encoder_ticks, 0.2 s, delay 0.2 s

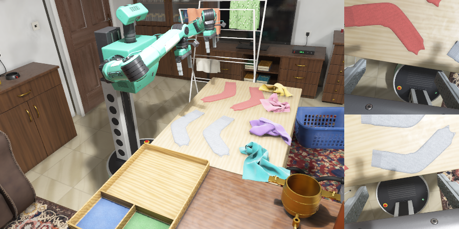R joints 111 33 -81 114 -71 100 -96, 468 -93 1125, 11 0 -99, -1 -100 0, 110. L joints 108 61 -76 117 107 -108 59, 474 300 1127, 10 -1 -99, -1 -100 1, 110. Torso joints 566. Base. Camera 1079 -1364 1668, -42 75 -51, 89 46 -7
3315,2424,1127,3345,1239,3190,955,110,3274,2745,1180,3382,3262,819,2718,110,566,0,0,2048

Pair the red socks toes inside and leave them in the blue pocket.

3306,2362,1128,3320,1295,3183,1003,110,3306,2758,1121,3366,3313,805,2701,110,568,0,0,2048
